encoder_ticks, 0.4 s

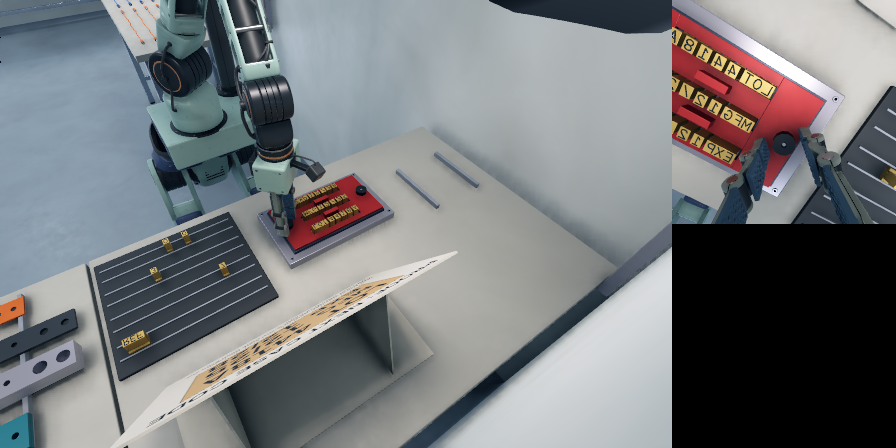R joints -36 22 -35 118 18 45 125, 443 44 49, 1 0 -100, 72 -70 1, 40. Torso joints 313. Base. Camera 920 -140 618, -54 36 -76, 54 84 1
1637,2301,1650,3387,2248,2558,3469,40,313,0,0,2048

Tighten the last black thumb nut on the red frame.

1610,2252,1626,3367,2204,2618,3507,40,313,0,0,2048
